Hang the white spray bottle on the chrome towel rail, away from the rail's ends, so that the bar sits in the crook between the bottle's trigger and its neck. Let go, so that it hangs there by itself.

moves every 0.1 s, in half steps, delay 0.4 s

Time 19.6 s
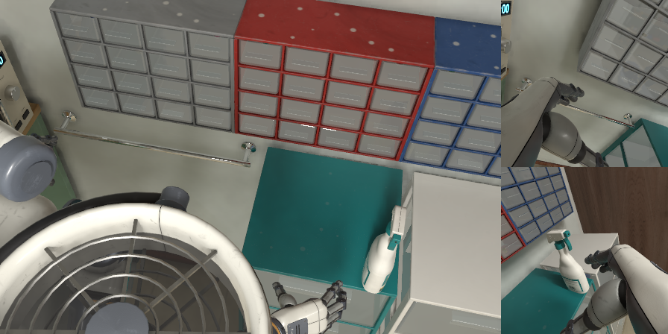C552 R531737356514557581599486492096t515488623i521606624m504606625r487607622l472604602e447700281 L390741433587547517517504402096t515512623i521394624m504394625r487393622l472396602e312714347

hold
R512502504503502501500 L500500500502496499500
R533506510510504501500 L499500498503490501500
R559512517518506502500 L499502498507484503500
R582516523525510505500 L497502499509478503500
R597518528529512505500 L497502499511472502500
R602520529532512505500 L496504498511472502500
R602522529532512505500 L496504498508478502500
R598522527529514505500 L498502501506484501500
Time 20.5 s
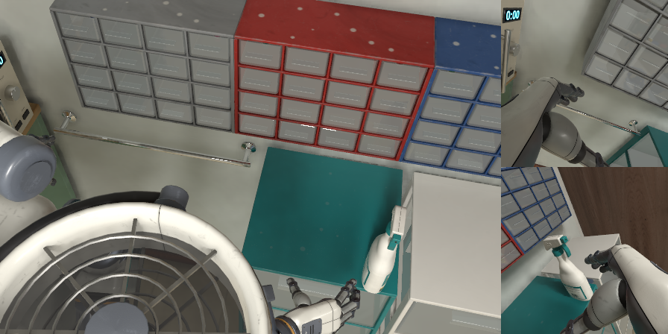C552 R540739359516549585599488488096t515488623i521606624m504606625r487607622l472604602e453703282 L389741433585547526526508404096t515512623i521394624m504394625r487393622l472396602e318718341

R578516521524512504500 L500502500503490501500
R555510515516508502500
R530506507508504502500
hold
hold
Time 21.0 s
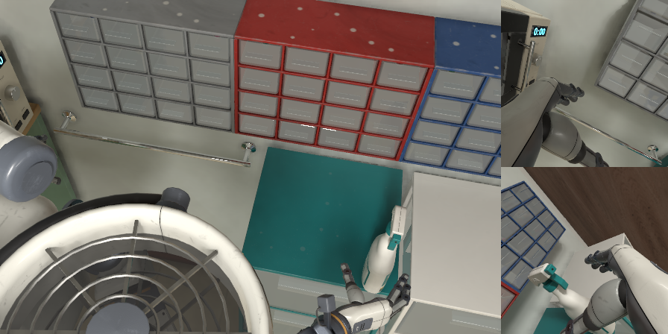C552 R569744367525523594597499475096t515488623i521606624m504606625r487607622l472604602e487704293 L388742434576545547545516412096t515512623i521394624m504394625r487393622l472396602e340725326

R500500500500502500500
hold
hold
hold
R500506500 L500504500
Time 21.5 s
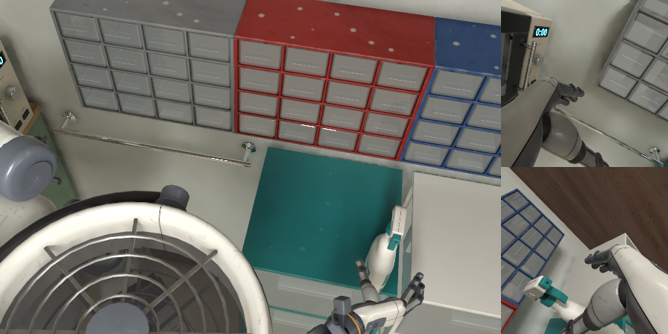C552 R573744368527519594596500473096t515488623i521606624m504606625r487607622l472604602e490704296 L388742433576545547545516412096t515512623i521394624m504394625r487393622l472396602e341725326

R500516500e500516500 L500516500e497516502
R500532500e499534498 L500532500e497534502
R500544500e500544500 L500544500e500544500
R500552500e503546505 L500552500e501544502
R500550500e502544503 L500550500e501542502
R500546500e501542502 L500544500e500542500
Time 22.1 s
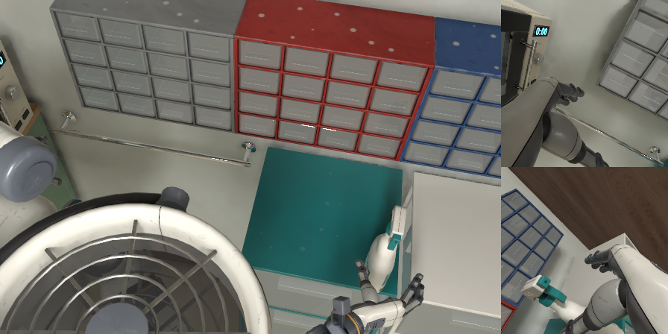C552 R573746368527519594596500472096t515488623i521606624m504606625r487607622l472604602e490706297 L388744433576545547545516412096t515512623i521394624m504394625r487393622l472396602e340726326

R500542500e501542502 L500542500e500542500
R500538500e500540500 L500538500e500540500
R500538500e500540500 L500538500e500540500
R500542500e500542500 L500540500e500542500
R500534500e498540497 L500534500e500542500
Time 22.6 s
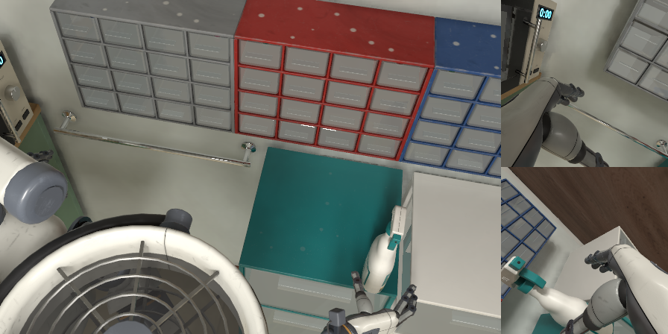C552 R573759368527519594596500472096t515488623i521606624m504606625r487607622l472604602e490718297 L388757433576545547545516412096t515512623i521394624m504394625r487393622l472396602e340738326

R500522500e497534495 L500522500e500536500
Re498516497 Le500516500
hold
R500500500
hold
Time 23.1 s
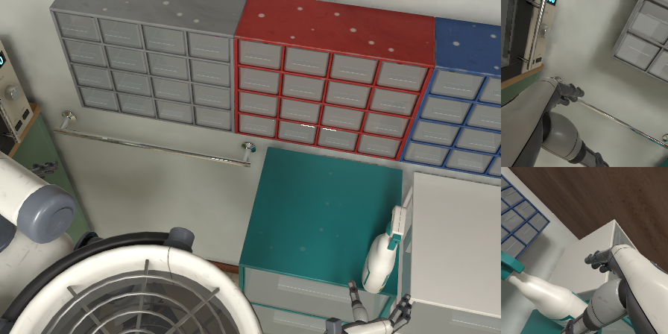C552 R573770368527519594596500472096t515488623i521606624m504606625r487607622l472604602e490731296 L388768433576545547545516412096t515512623i521394624m504394625r487393622l472396602e340751326

hold
R505506518
R511510543t500504501i500495501m500495500r500495500l500497502
R516514566
R520518582t500504501i500494501m500495500r500495500l500497502
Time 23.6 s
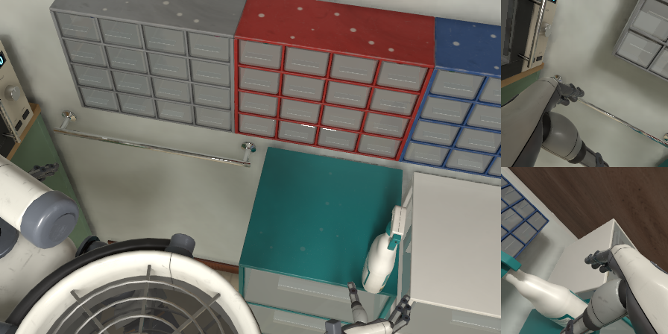C552 R573771368527519594596500472096t515488623i521606624m504606625r487607622l472604602e490731296 L388768433576545547545516412096t515512623i521394624m504394625r487393622l472396602e340752326

R521518584t500503501i500499500m500499500r500496500l500496502
R521516577t500510502i500496501m500498500
R518512557t500503500i500499500m500497500
R511508536t500507501i500496501
R505506518t500515501i500491501m500495500
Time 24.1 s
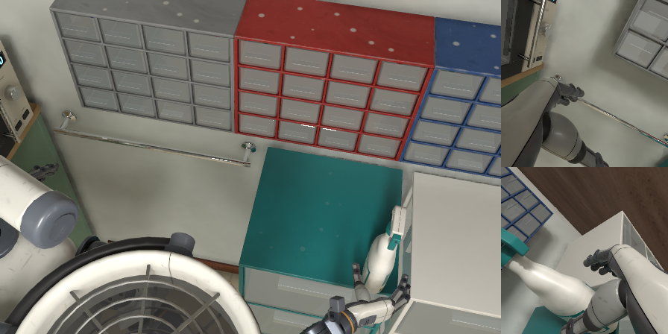C552 R577775386527519595596500473093t515493624i521599626m504601625r488600622l472600605e493741310 L388768433576545547545516412096t515512623i521394624m504394625r487393622l472396602e340752326

Rt500501500i500499500m500499500
Rt500493498i500504499m500501500
Rt500495498i500500499m500494500r500494500l500498501
Rt500506499i500491499m500488500r500488500l501493503
Rt500511500m500488500r500488500l501493503
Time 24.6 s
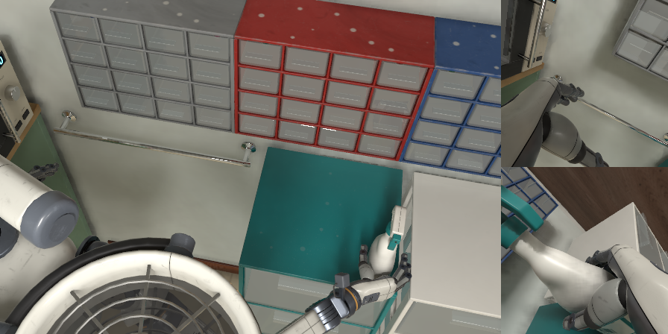C552 R580777396527519594596500473073t515506626i521592627m504596625r488599622l472598606e496744319 L388768433576545547545516412096t515512623i521394624m504394625r487393622l472396602e340752326

Rt500511500i500490500m500488500r500488500l500491502
Rt500510500i500488500m500488500r500488500l500489501
Rt500509500i500488500m500488500r500488500l500488500
Rt500497500i500488500m500501500r500488500l500488500
Rt500507499i500498499m500499499r500499500l500495500
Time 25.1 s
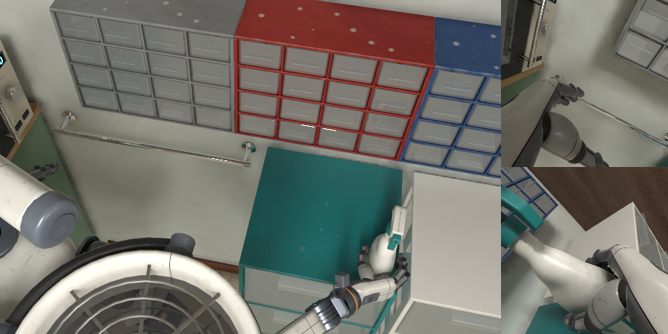C552 R580777395527519594596500473063t515508625i521586625m504585625r488586622l473591608e496744319 L388768433576545547545516412096t515512623i521394624m504394625r487393622l472396602e340752326

Rt501525496i500493498m500496498r500498499
Rt503540491i500488497m500490498r500496499
Rt503540490i499484497m500490498r500496499l500497500
Rt502540489i499480496m500487497
R502498499r501495499
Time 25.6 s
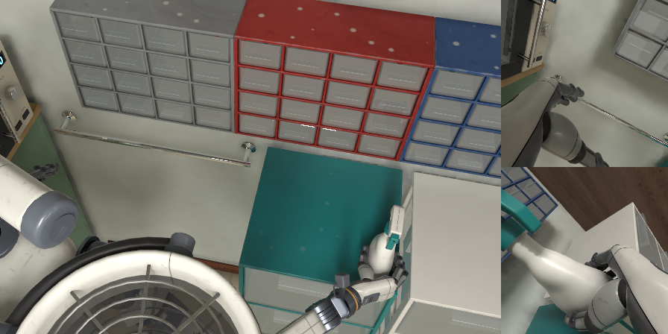C552 R580777395527519594596500473053t515510625i521576625m504578625r487577622l472576609e496744319 L388768433576545547545516412096t515512623i521394624m504394625r487393622l472396602e340752326

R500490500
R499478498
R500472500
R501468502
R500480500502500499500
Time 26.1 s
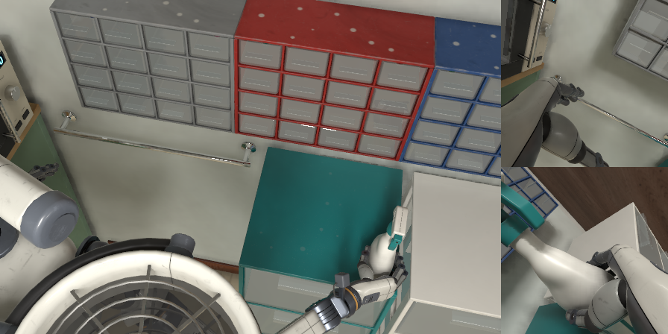C552 R580777395526520594596500473049t516513625i520577625m503577625r487577622l472576609e496744319 L388768433576545547545516412096t515512623i521394624m504394625r487393622l472396602e340752326

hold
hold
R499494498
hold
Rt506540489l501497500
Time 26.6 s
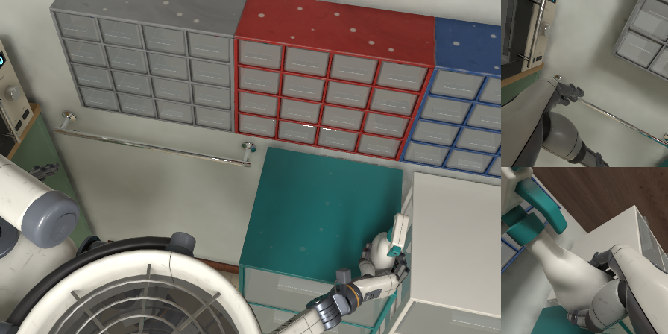C552 R580772395527519594596500473049t513513624i520577625m503577625r488577622l472576609e492747319 L388768434576545547545516412096t515512623i521394624m504394625r487393622l472396602e340752326

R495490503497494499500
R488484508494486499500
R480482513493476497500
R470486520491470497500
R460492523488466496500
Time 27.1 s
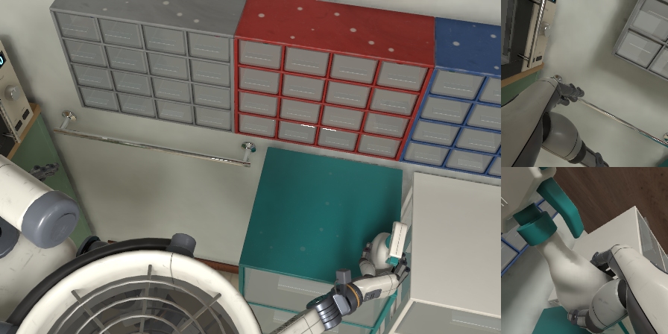C552 R580772396525520595597500474049t513513624i520577625m503577625r488577622l472575609e493746318 L388768434576545547545516412096t515512623i521394624m504394625r487393622l472396602e340752326

R457496526488464496500
R457498526489464498500
R459496524489464498500
R459496524488464496500
R460496526488464496500
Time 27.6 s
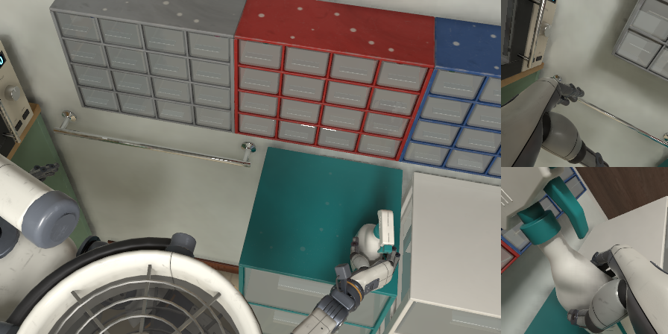C552 R571770400502527596600496499049t514513624i520577625m503577625r488577622l472574609e505729313 L388768434576545547545516412096t515512623i521394624m504394625r487393622l472396602e340752326

R461496525488468496500
R465494523489470498500
R473496517492476498500
R483496511494484499500
hold
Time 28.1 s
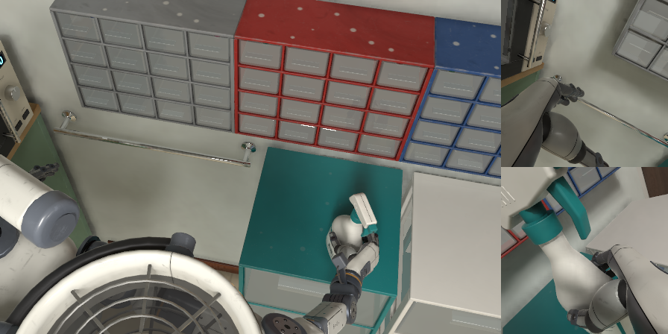C552 R558770407469539587593495536049t514513624i520577625m503577625r488577622l472574609e516711322 L388768434576545547545516412096t515512623i521394624m504394625r487393622l472396602e340752326

R498498501499498498500t506540488r499496499
hold
hold
R498502501495498496500
R497508502492498491500
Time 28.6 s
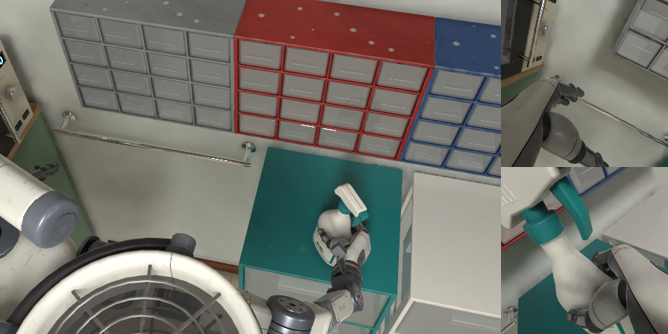C552 R553770410458543580588497548049t514513624i520577625m503577625r487577622l472574609e518707326 L388768434576545547545516412096t515512623i521394624m504394625r487393622l472396602e340752326

R496510505492498491500
R496510505493498493500
R498506504
R498506501t502530493i500484497m501490497r500497500
Rt501511499i500494499m500497499r500499500
